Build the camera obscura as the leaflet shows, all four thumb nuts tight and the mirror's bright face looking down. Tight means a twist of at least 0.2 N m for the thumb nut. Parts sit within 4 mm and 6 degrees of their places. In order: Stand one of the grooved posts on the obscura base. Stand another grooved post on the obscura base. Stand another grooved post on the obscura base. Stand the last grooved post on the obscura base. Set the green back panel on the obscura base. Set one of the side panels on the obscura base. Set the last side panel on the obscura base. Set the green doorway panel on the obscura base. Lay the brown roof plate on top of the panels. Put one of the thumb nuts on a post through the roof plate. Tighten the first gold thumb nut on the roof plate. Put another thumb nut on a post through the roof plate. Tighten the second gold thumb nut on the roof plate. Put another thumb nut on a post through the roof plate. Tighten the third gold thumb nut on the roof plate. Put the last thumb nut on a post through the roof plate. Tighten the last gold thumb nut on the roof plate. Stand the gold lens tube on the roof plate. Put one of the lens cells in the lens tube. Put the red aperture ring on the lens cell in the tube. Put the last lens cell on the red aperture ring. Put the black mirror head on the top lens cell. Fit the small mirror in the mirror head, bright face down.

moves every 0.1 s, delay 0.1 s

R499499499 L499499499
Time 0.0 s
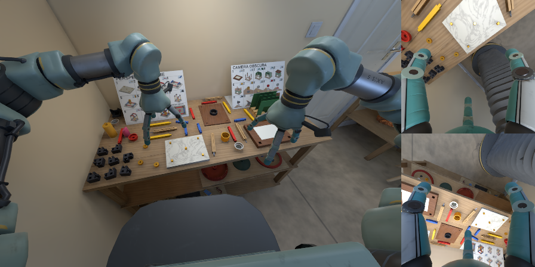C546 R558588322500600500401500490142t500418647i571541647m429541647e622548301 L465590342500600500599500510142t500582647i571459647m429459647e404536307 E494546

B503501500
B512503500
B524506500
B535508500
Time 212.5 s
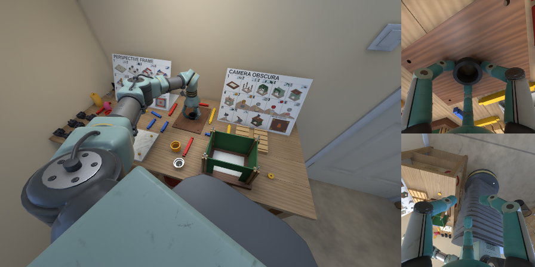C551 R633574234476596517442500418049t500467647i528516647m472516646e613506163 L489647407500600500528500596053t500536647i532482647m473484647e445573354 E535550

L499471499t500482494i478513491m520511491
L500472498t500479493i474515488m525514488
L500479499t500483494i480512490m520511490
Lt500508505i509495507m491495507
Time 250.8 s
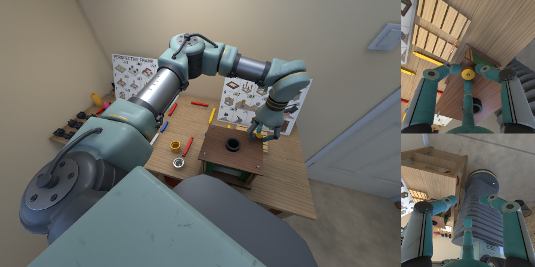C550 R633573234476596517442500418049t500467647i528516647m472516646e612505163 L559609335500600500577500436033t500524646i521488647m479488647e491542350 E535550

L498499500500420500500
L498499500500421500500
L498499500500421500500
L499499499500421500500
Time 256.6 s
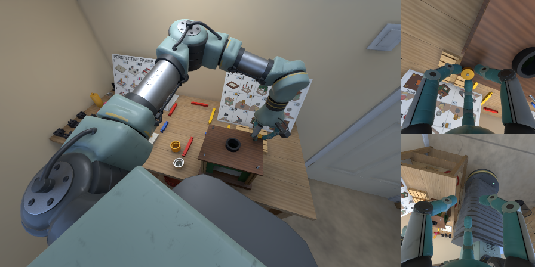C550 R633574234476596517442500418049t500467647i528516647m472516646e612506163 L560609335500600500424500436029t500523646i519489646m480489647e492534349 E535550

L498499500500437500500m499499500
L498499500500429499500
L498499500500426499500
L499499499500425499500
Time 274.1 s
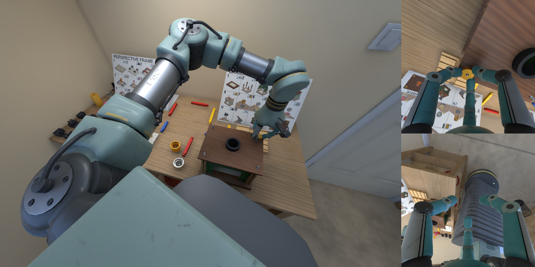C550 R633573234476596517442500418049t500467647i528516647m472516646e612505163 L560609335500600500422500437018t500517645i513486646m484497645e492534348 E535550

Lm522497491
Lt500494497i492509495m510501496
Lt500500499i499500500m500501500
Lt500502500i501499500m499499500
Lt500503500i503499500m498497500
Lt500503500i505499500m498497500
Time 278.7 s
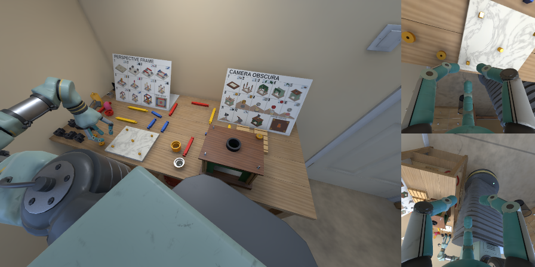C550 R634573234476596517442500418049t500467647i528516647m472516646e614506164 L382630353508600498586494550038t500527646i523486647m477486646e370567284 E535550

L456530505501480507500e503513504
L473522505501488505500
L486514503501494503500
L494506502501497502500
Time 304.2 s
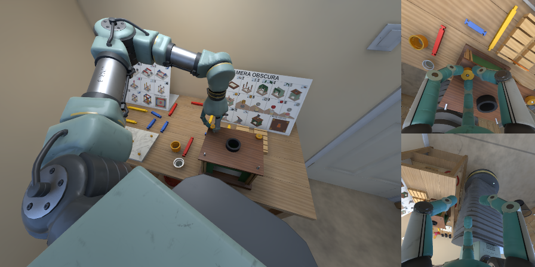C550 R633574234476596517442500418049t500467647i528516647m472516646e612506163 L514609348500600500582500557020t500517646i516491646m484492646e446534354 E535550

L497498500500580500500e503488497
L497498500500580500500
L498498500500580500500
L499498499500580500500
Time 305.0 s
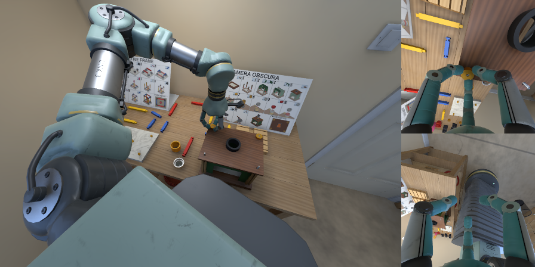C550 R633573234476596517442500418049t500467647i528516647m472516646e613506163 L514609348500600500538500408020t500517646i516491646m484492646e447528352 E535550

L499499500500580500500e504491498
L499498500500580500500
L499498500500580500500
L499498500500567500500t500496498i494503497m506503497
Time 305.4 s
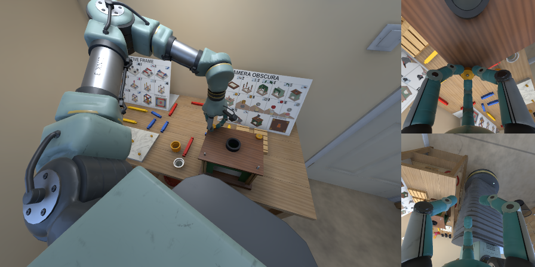C550 R633574234476596517442500418049t500467647i528516647m472516646e613506163 L514609349500600500462500407020t500517646i516492646m485491646e448526352 E535550

L499498500500544500500t500499500i499500500m500501500
Lt500502500i501499500m499499500
Lt500503500i503499500m498498500
L499499499t500504500i504499500m497497500
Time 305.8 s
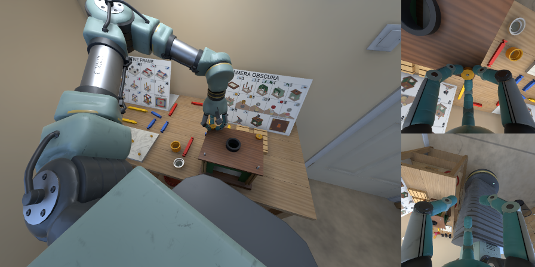C550 R633574234476596517442500418049t500467647i528516647m472516646e613506163 L514609349500600500416500445023t500519647i517490646m483491646e448525351 E535550

hold
Lt500503500i502499500
Li501499500m498499500
Li500499500
Li500499500
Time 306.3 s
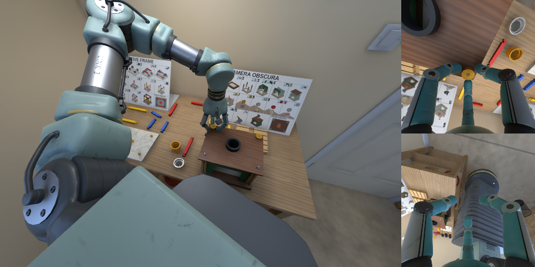C550 R633574234476596517442500418049t500467647i528516647m472516646e613506163 L514609349500600500416500446031t500524647i521489646m480488647e448525351 E535550

L499499500500486500500i500499500
L499499500500463500500
L499499500500440500500
L498499499500426500500
L499499499500421500500e499506502
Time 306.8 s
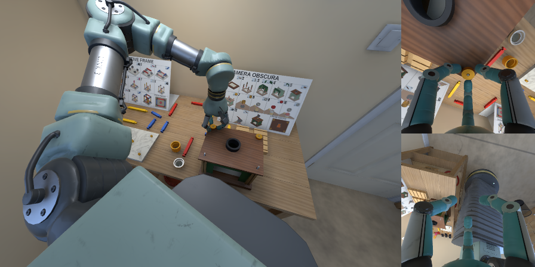C550 R633574234476596517442500418049t500467647i528516647m472516646e613506163 L514609349500600500436500423032t500524647i521488646m479488646e448526352 E535550

L499499499500420500500
L499499500500420499500
L499499500500420499500
L499499500500420500500e499507502
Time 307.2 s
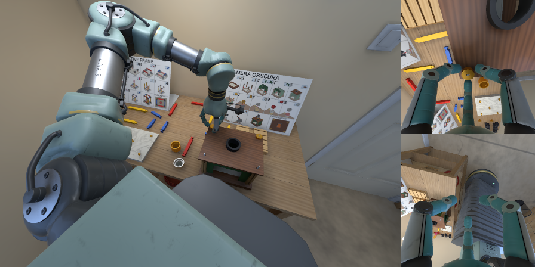C550 R633574234476596517442500418049t500467647i528516647m472516646e613506163 L514609349500600500519500402032t500524647i521488646m479488646e448528352 E535550

L499499499500420500500
L499499499500420500500
L499499499500420500500
L499498499500420500500
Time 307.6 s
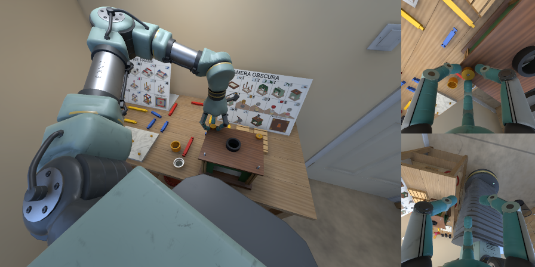C550 R633573234476596517442500418049t500467647i528516647m472516646e613506163 L514609349500600500588500453032t500524647i521488646m479488646e447530353 E535550

L498499499500419500500
L498499500500419500500e499508502
L498499499500419500500
L498499500500420500500
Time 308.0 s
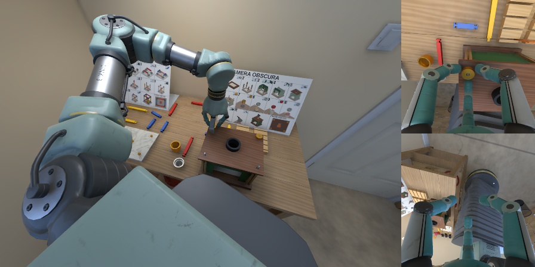C550 R633573234476596517442500418049t500467647i528516647m472516646e613506163 L514609348500600500592500540032t500524647i521488646m479488646e446533354 E535550

L499499499500420500500
L499499500500420500500
L499500499500420500500
L499499500500420500500e501510502
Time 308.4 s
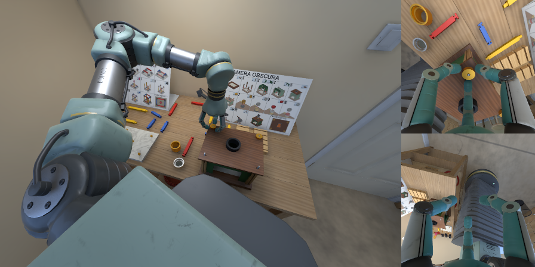C550 R633573234476596517442500418049t500467647i528516647m472516646e613506163 L514609348500600500526500597032t500524647i521488646m479488646e445536354 E535550

L499500499500420500500
L499499499500420500500
L499499499500420500500
L499499500500419500500
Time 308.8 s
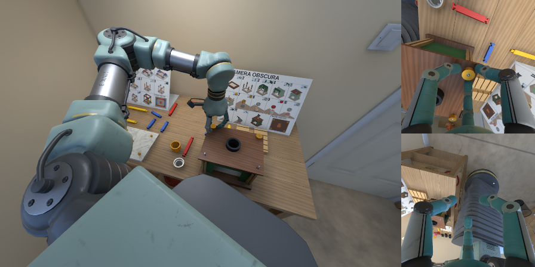C550 R633573234476596517442500418049t500467647i528516647m472516646e613506163 L514609348500600500441500581032t500524647i521488646m479488646e445540355 E535550

L499499500500419500500e500512502
L499499501500433500500t500495500i496502500m504502500
L499498500500457500500
Lt500495500i496502500m504503500
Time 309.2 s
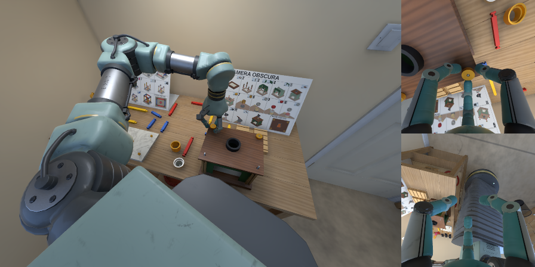C550 R633573234476596517442500418049t500467647i528516647m472516646e613506163 L514609348500600500400500506031t500523647i520488646m480488647e444544355 E535550

Lt500496500i496502500m504503500
Lt500499499i498501499m501501499
Lt500496498i495503497m505503497
Lt500494497i492505496m507504496
Lm508504496
hold
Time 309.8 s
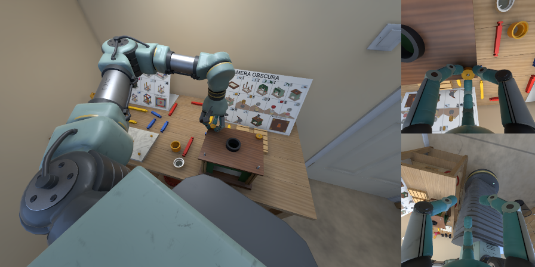C550 R633573234476596517442500418049t500467647i528516647m472516646e613506163 L514609348500600500401500489021t500518646i516491646m484491646e444545356 E535550

Lt500494497i492504496m508505496
hold
Li492505496
hold
Li491505496
L499498500500504500500t500493497m509505496
L499499500500525500500
L499499500500549500500i490506495
L499499499500568499500
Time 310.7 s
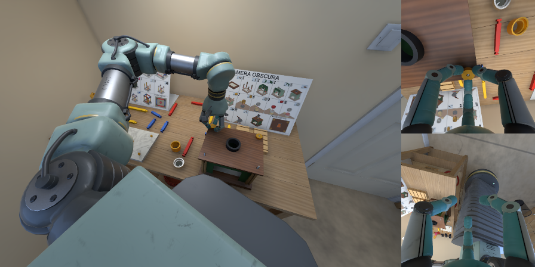C550 R633573234476596517442500418049t500467647i528516647m472516646e613506163 L514609349500600500400500501020t500518646i516490646m484491646e444544355 E535550

L499499499500577500500m510505495
L499498499500579500500t500492497i490507495m511505495e504485498
L499498499500580500500
L499498499500580500500
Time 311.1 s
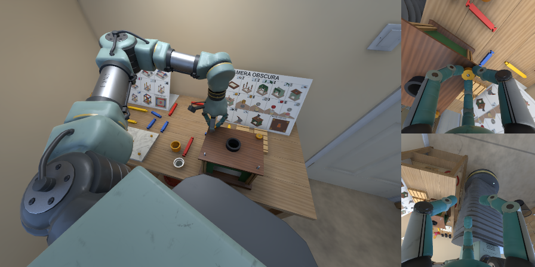C550 R633573234476596517442500418049t500467647i528516647m472516646e613506163 L514609348500600500434500575020t500518646i515491646m484491646e445541355 E535550

L499498499500581500500
L499499499500581500500
L499499499500581500500
L499499499500580499500e503488498
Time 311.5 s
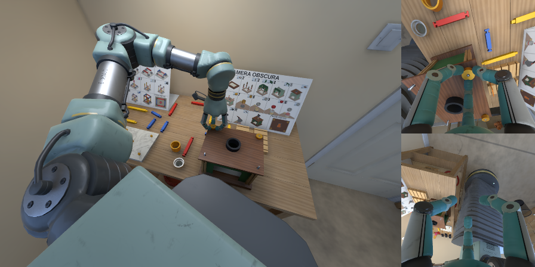C550 R633573234476596517442500418049t500467647i528516647m472516646e613506163 L514609348500600500518500598020t500518646i515491646m484491646e445537354 E535550

L499498499500580500500
L499498499500580500500
L499499499500580500500
L499498499500580500500
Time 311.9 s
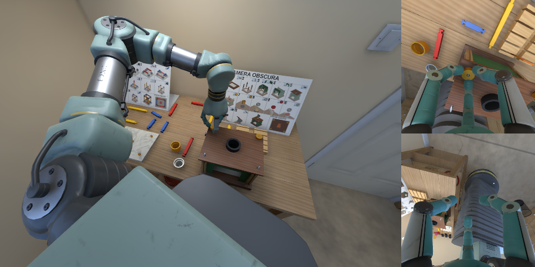C550 R633574234476596517442500418049t500467647i528516647m472516646e613506163 L514609348500600500588500548020t500518646i516491646m484491646e446534354 E535550

L499499499500581500500
L498499499500581500500
L498499499500581500500
L498499500500580500500e503490497
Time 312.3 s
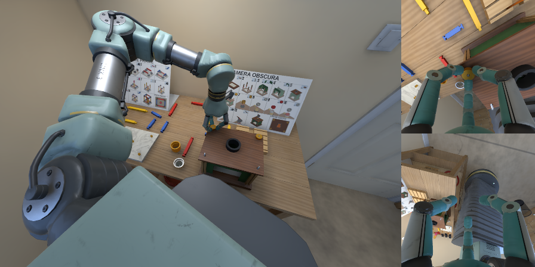C550 R633574234476596517442500418049t500467647i528516647m472516646e613506163 L514610348500600500596500472020t500518646i516491646m484491646e447531353 E535550

L498499500500580500500
L498499500500580500500
L498498500500580500500
L498499500500580500500
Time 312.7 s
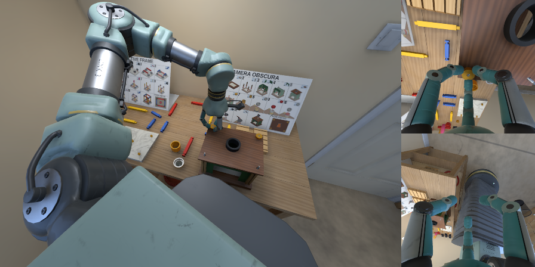C550 R633573234476596517442500418049t500467647i528516647m472516646e612506163 L514609348500600500528500404020t500518646i516491646m484491646e447528352 E535550

L498499500500581500500
L498499500500581500500
L498499500500577500500t500494497i493505496m508503496e504492498
L498499500500555500500t500498499i497502499m503501499
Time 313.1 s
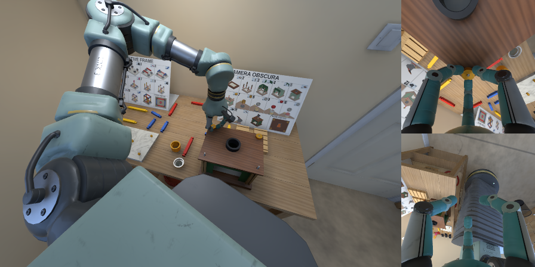C550 R633573234476596517442500418049t500467647i528516647m472516646e612505163 L514609348500600500442500419020t500518646i516491646m484491646e448526352 E535550

L498499500500531500500t500501500i501500500m499500500
Lt500502500i502499500m498499500
Lt500504500i503499500m497499500
Li503499500m497498500
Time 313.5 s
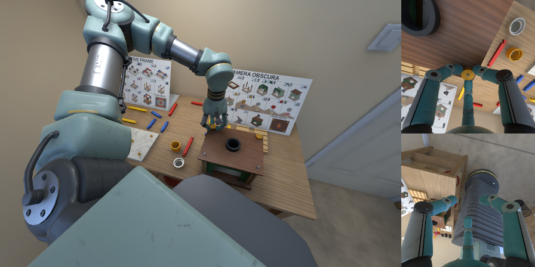C550 R633574234476596517442500418049t500467647i528516647m472516646e613506163 L514609349500600500416500446024t500519646i518490646m482490646e448524351 E535550

Lt500503500m498499500
Lt500502500i501499500m499499500
L499498500500496500500t500502500i501499500m499499500
L499498499500475500500
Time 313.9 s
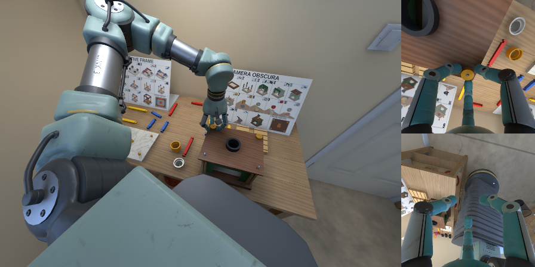C550 R633574234476596517442500418049t500467647i528516647m472516646e613506163 L514609349500600500416500446030t500523646i520489646m480489646e448524351 E535550

L499498499500451500500
L499499499500432500500
L499499500500423500500
L499499500500421500500
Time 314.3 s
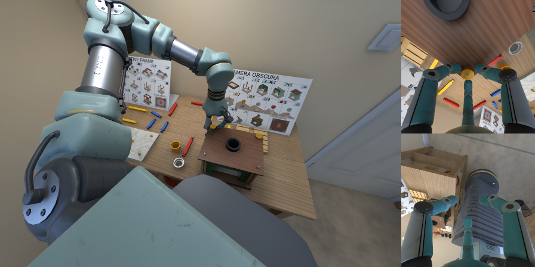C550 R633574234476596517442500418049t500467647i528516647m472516646e613506163 L514609348500600500445500417032t500524646i521488646m479488646e448525352 E535550

L499499500500420500500e500506502
L499499499500420500500
L499499499500420500500
L499499499500420500500
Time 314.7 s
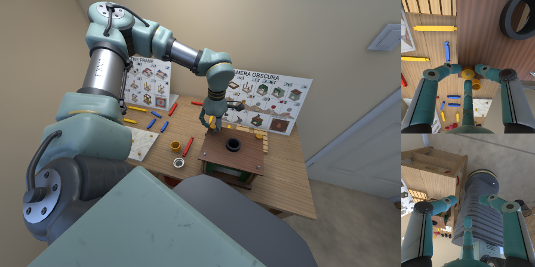C550 R633574234476596517442500418049t500467647i528516647m472516646e613506163 L514609348500600500540500408032t500524646i521488646m479488646e448527352 E535550

L499499499500420500500
L498499500501419500500
L499498500501419500500
L499498499500419500500e499507502
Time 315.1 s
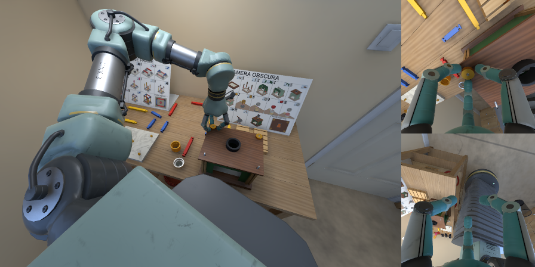C550 R633574234476596517442500418049t500467647i528516647m472516646e613506163 L514609348500600500597500474032t500524646i521488646m479488646e447531353 E535550

L500499499500420500500
L499499499500420500500
L499499500500420500500
L498499500500420500500
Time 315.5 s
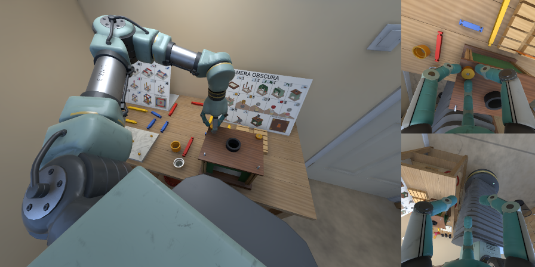C550 R633574234476596517442500418049t500467647i528516647m472516646e613506163 L514609348500600500581500559032t500524646i521488646m479488646e446533354 E535550

L499499500500420500500
L498500500500420500500e500510502
L499500500500420500500
L499499499500420500500
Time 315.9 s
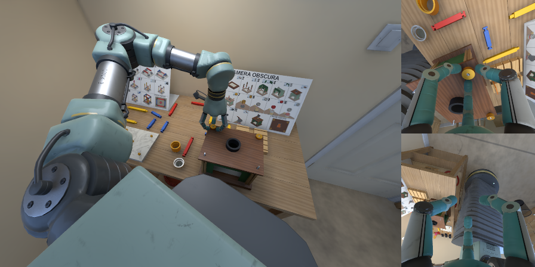C550 R633574234476596517442500418049t500467647i528516647m472516646e613506163 L514609349500600500504500600032t500524646i521488646m479488646e445537354 E535550

L499499499500420500500
L499499499500419500500
L499499500500419500500
L499499500500420500500e500512502
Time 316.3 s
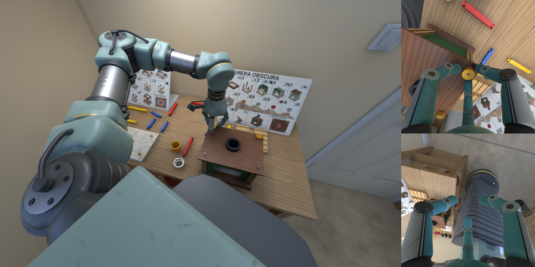C550 R633574234476596517442500418049t500467647i528516647m472516646e613506163 L514609348500600500425500566032t500524646i521488646m479488646e445541355 E535550

L499499500500424500500t500497500i497502500m503501500
L499499499500445500500t500496500i496502500
L499499499500469500500i496502500m503502500
L499499499500488500500t500496500i496502500m503502500
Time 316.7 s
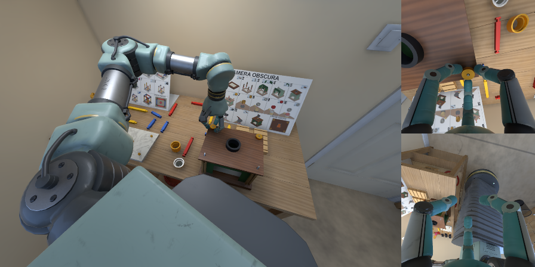C550 R633574234476596517442500418049t500467647i528516647m472516646e613506163 L514609348500600500400500495026t500521646i518490646m481489646e444545356 E535550

Lt500496500i496502500m503502500
Lm499500500
Lt500498499i496502498m503502498
Lt500495497i492504495m508505496
Li492505495m509505496
hold
Li493504497m507504497
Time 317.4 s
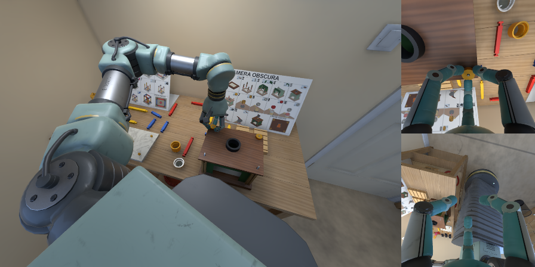C550 R633574234476596517442500418049t500467647i528516647m472516646e613506163 L514609348500600500401500489021t500518646i515491646m483490646e444545356 E535550

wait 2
L498499500500525500500
L498499500500550500500
L498499500500571500500e502486498
L499499500500578500500
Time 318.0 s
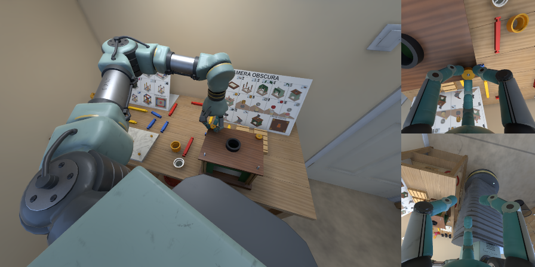C550 R633574234476596517442500418049t500467647i528516647m472516646e613506163 L514609348500600500400500500021t500518646i515491646m483491646e444544355 E535550

L499499500500580500500t500494498i492506496m508504497
L499499500500580500500t500493497i491507495m510505496
L499499500500580500500t500492497i490508495m511506495
L499499500500580500500m511505495
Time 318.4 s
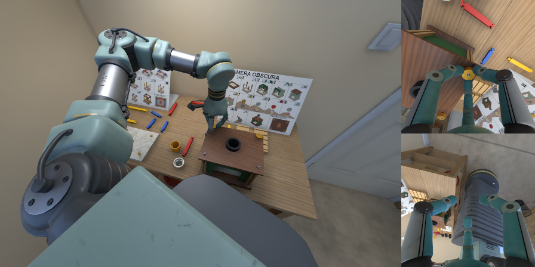C550 R633573234476596517442500418049t500467647i528516647m472516646e612505163 L514609349500600500434500576020t500518646i514491646m483491646e445539355 E535550

L499499499500581500500e504486498
L499499499500581500500i491508494
L499499499500581499500
L499498499500580499500
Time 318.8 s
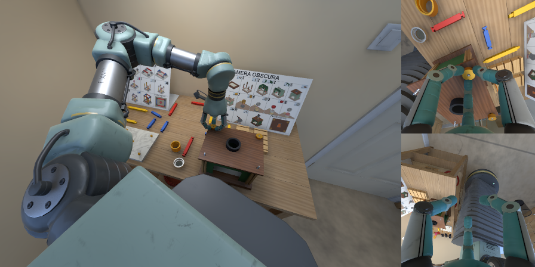C550 R633573234476596517442500418049t500467647i528516647m472516646e613505163 L514609349500600500529500596020t500518646i514491646m484491646e446536354 E535550

L499498499500580500500
L499498499500580500500
L499498500500580500500
L499498500500580500500
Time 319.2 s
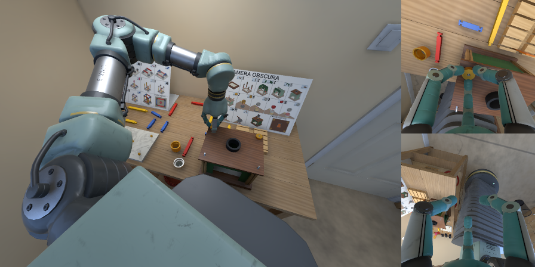C550 R633574234476596517442500418049t500467647i528516647m472516646e613506163 L514609348500600500593500537020t500518646i515492646m484491646e446533353 E535550

L499498499500581500500e504490498
L499499499500581500500
L499499499500581500500
L498499499500580500500
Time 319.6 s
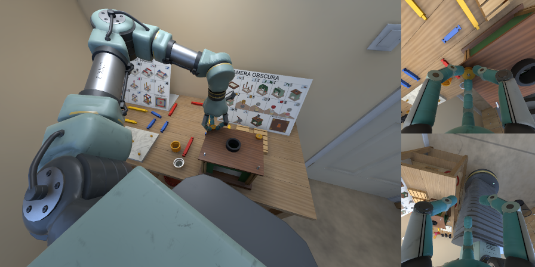C550 R633574234476596517442500418049t500467647i528516647m472516646e613506163 L514609348500600500587500451020t500518646i515491646m484491646e447530353 E535550

L498498499500580500500t500493497i493507496m508504496e504490497
L498498499500580500500t500495497i495506497m506503497
L498498499500581500500t500494497i494507496m507503497
L498498499500581500500t500492496i493509495m509503496
